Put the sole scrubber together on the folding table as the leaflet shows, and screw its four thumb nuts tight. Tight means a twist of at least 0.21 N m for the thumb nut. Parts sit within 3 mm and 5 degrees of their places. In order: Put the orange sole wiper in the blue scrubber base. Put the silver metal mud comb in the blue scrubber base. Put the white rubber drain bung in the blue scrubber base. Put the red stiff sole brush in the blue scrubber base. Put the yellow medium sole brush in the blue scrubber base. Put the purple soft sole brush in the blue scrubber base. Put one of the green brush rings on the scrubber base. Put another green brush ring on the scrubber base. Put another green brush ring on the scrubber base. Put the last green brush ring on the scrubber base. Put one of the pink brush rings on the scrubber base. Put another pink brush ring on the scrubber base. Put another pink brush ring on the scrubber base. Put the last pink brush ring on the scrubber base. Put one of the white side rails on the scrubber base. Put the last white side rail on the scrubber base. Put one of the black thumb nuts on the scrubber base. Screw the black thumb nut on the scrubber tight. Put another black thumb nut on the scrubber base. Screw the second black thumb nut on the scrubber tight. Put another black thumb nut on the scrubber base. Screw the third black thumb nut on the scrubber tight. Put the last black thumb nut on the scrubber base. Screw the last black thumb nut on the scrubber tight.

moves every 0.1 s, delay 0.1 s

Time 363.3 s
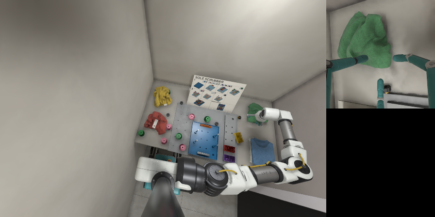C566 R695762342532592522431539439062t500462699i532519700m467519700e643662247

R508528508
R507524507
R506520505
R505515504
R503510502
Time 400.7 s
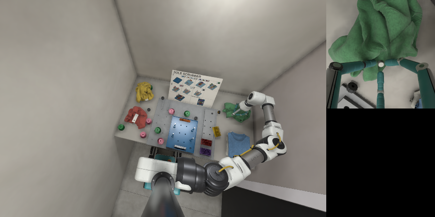C566 R659769356500600499501499400022t500483699i515509699m485509699e636672272

R498504499
R499503499
hold
hold
hold
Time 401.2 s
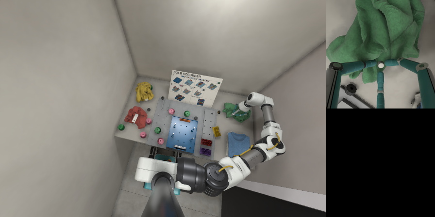C566 R659771356500600499501499400022t500483699i515509699m485509699e635673272

R499500499
R499501499
R499503499
R500503499
R500503499
R500502499
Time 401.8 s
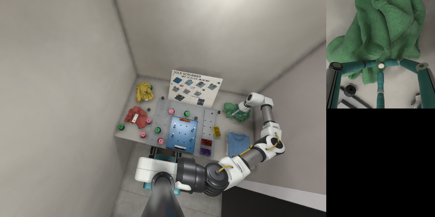C566 R659772356500600499501499400022t500483699i515509699m485509699e635674272

R499501499
hold
hold
hold
R499500499t500499500
R499501499
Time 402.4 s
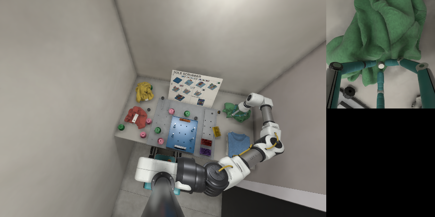C566 R660773356500600499501499400022t500483699i515509699m485509699e635674272

R499502499
R499502499
R499502499
R499502498
hold
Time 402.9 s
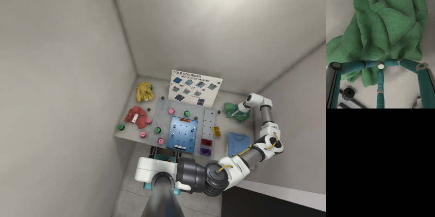C566 R660774356500600499501499400022t500482699i515509699m485509699e635674273

hold
R499500499
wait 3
Rt500499501
hold
hold
R499500499
R499501498
hold
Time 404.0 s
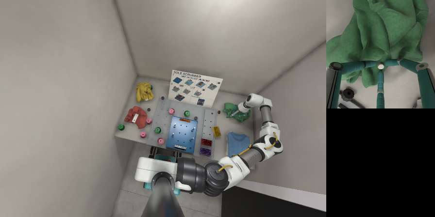C566 R660775356500600499501499400022t500482700i515509699m485509699e635675273

hold
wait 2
R499500499t500505500i496498501m504498501
Rm508496501
Rt500506500i496498500m504498500
Rt500506500i494496499m504497500
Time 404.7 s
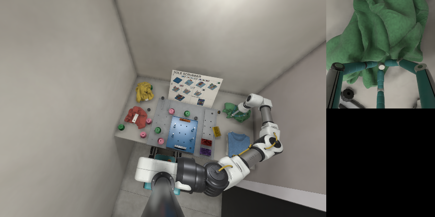C566 R660775356500600499501499400016t500485700i514509701m489506700e635675273

Rt500513495i483489493m515491493
Rt500525489i468480484m530483485
Rt500530486i462476479m536480479
Rt500522491i471481485m527485486
Rt500522491i470480485m529485486
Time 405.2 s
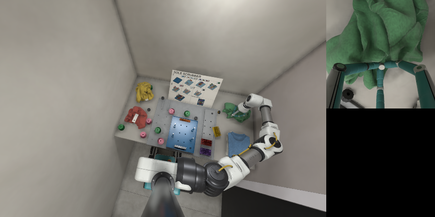C566 R660775355500600499501499400008t500491698i509509699m492503698e634675273

Rt500525489i466477481m533482482
hold
hold
Rt500522491i470479484m530485485
Rt500518493i476482488m524488489
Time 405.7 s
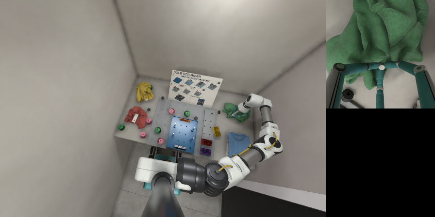C566 R660775355500600499501499400008t500491698i509509699m492503698e634675273

hold
hold
hold
hold
hold
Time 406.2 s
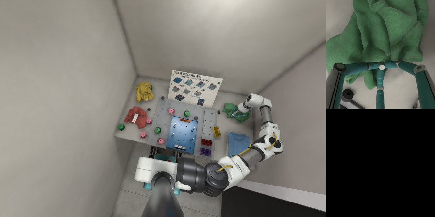C566 R660775355500600499501499400008t500491698i509509699m492503698e634675273

hold
hold
hold
hold
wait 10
R499495499
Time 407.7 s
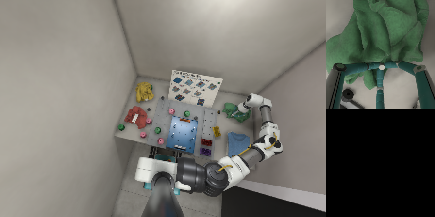C566 R660775355500600499501499400008t500491698i509510699m492503698e634675273

R499492498
R499488498
R499487498
R499486499
R499486500
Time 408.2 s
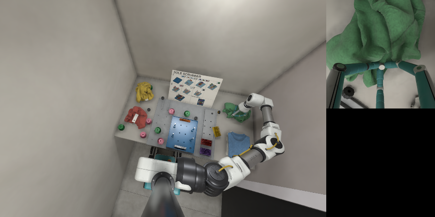C566 R660773355500600499501499400008t500491698i509509699m492503698e635674272

R499486500
R498486500
R498486499
R498486499
R499487499
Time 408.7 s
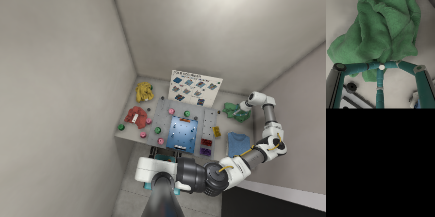C566 R660767355500600499501499400008t500491698i509510699m492503698e636671271

R499487499
R499487499
R499487499
R498487499
R498487499
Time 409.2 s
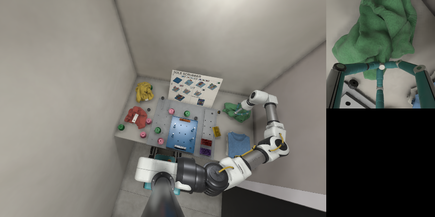C566 R660763355500600499501499400008t500491698i509510700m492503698e636670270

hold
hold
hold
hold
R499498499
hold
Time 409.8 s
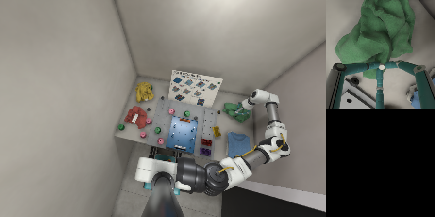C566 R660761355500600499501499400008t500491698i509510699m492503698e637669270

hold
hold
hold
hold
hold
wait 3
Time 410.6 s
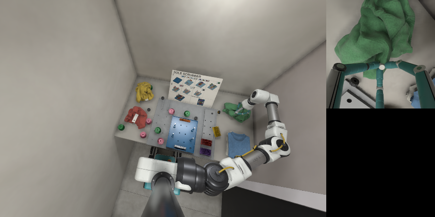C566 R660761355500600499501499400008t500491698i509510699m492502698e637669270

hold
hold
hold
hold
hold
hold
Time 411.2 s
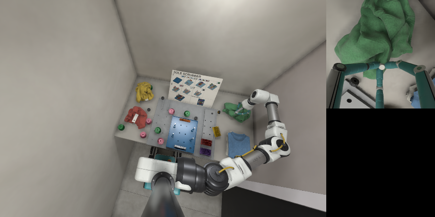C566 R660761355500600499501499400008t500491698i509510699m492502698e637669270

hold
hold
hold
hold
hold
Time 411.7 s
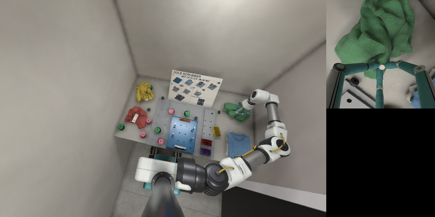C566 R660761355500600499501499400008t500491698i509510699m492502698e637669270

R498494499t500517494m523489490
R498489499
R498483500
R499478500i478482489m523490490
R499474500
R499471500t500516494i479482489m522491490
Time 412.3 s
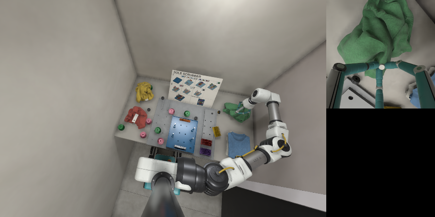C566 R660756356500600499501499400008t500491698i508510699m492501698e637667269

R499470500
R499470500i479483490m521491491
R500469500
R499469499
R499468499
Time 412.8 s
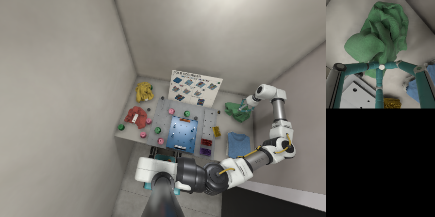C566 R660745356500600499501499400008t500491698i508510699m492501698e638663268

R498469499
R499471499
R499474499
R499478499
R499481499
